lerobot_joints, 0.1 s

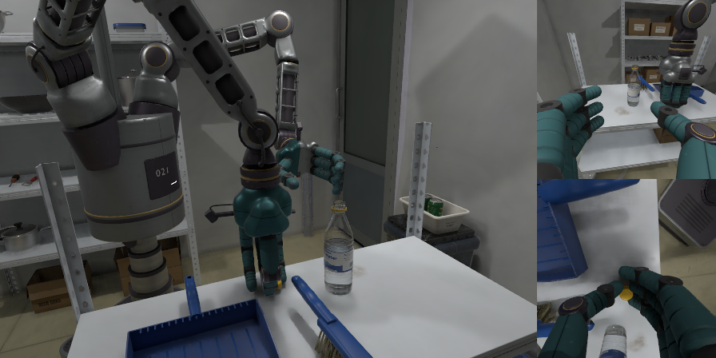R joints 11 56 2 97 -46 31 -95, 684 -244 30, 0 0 -100, -59 81 0, 11, tips 0 -22 231, 37 -3 228, 0 18 234, -37 15 235. L joints 30 61 4 115 -77 -60 79, 704 51 183, 61 -78 -18, -79 -62 1, 103, tips 0 68 232, 37 -64 234, 0 -64 234, -37 -64 234. Torso joints 232. Camera 994 -821 471, -43 85 -29, 90 44 -5
{"right_j1.pos": 11.0, "right_j2.pos": 56.2, "right_j3.pos": 2.5, "right_j4.pos": 97.4, "right_j5.pos": -46.0, "right_j6.pos": 30.9, "right_j7.pos": -95.0, "right_grip.pos": 5, "right_thumb_x.pos": 0.0, "right_thumb_y.pos": -21.6, "right_thumb_z.pos": 230.9, "right_index_x.pos": 36.8, "right_index_y.pos": -3.2, "right_index_z.pos": 227.7, "right_middle_x.pos": 0.0, "right_middle_y.pos": 17.7, "right_middle_z.pos": 233.7, "right_ring_x.pos": -36.8, "right_ring_y.pos": 14.9, "right_ring_z.pos": 234.7, "left_j1.pos": 29.8, "left_j2.pos": 61.3, "left_j3.pos": 4.5, "left_j4.pos": 115.4, "left_j5.pos": -76.7, "left_j6.pos": -59.9, "left_j7.pos": 79.3, "left_grip.pos": 51, "left_thumb_x.pos": 0.0, "left_thumb_y.pos": 67.5, "left_thumb_z.pos": 231.9, "left_index_x.pos": 36.8, "left_index_y.pos": -64.3, "left_index_z.pos": 234.3, "left_middle_x.pos": 0.0, "left_middle_y.pos": -64.1, "left_middle_z.pos": 234.2, "left_ring_x.pos": -36.8, "left_ring_y.pos": -64.4, "left_ring_z.pos": 234.2, "t1.pos": 231.5}

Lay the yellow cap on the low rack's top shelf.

{"right_j1.pos": 10.9, "right_j2.pos": 56.6, "right_j3.pos": 2.2, "right_j4.pos": 97.3, "right_j5.pos": -46.3, "right_j6.pos": 30.3, "right_j7.pos": -94.7, "right_grip.pos": 0, "right_thumb_x.pos": 0.0, "right_thumb_y.pos": -7.5, "right_thumb_z.pos": 224.8, "right_index_x.pos": 36.9, "right_index_y.pos": 1.7, "right_index_z.pos": 229.7, "right_middle_x.pos": 0.0, "right_middle_y.pos": 7.7, "right_middle_z.pos": 229.7, "right_ring_x.pos": -36.9, "right_ring_y.pos": -5.1, "right_ring_z.pos": 224.8, "left_j1.pos": 29.8, "left_j2.pos": 61.5, "left_j3.pos": 4.5, "left_j4.pos": 115.3, "left_j5.pos": -76.9, "left_j6.pos": -60.1, "left_j7.pos": 79.3, "left_grip.pos": 52, "left_thumb_x.pos": 0.0, "left_thumb_y.pos": 68.0, "left_thumb_z.pos": 231.2, "left_index_x.pos": 36.9, "left_index_y.pos": -64.7, "left_index_z.pos": 234.3, "left_middle_x.pos": 0.0, "left_middle_y.pos": -64.4, "left_middle_z.pos": 234.2, "left_ring_x.pos": -36.9, "left_ring_y.pos": -64.7, "left_ring_z.pos": 234.2, "t1.pos": 231.5}
